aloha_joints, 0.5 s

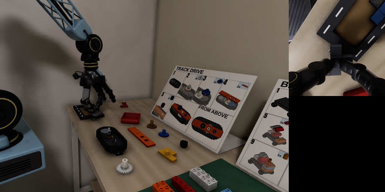R joints -21 -7 -15 141 -3 41 -14, 427 33 65, 9 1 -100, 93 36 9, 10, tips 0 -19 175, 30 113 166, 0 15 177, -30 111 168. Torso joints 290. Camera 45 -665 316, 69 68 -24, 71 -70 6
[-0.373, -0.125, -0.269, 2.459, -0.044, 0.714, -0.237, 0.07, 0.000, -0.019, 0.175, 0.030, 0.113, 0.166, 0.000, 0.015, 0.177, -0.030, 0.111, 0.168, 0.290]

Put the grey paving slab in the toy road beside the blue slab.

[-0.457, -0.090, -0.240, 2.427, -0.003, 0.709, -0.542, 0.00, 0.000, -0.017, 0.175, 0.030, 0.114, 0.166, 0.000, 0.012, 0.176, -0.030, 0.110, 0.168, 0.290]
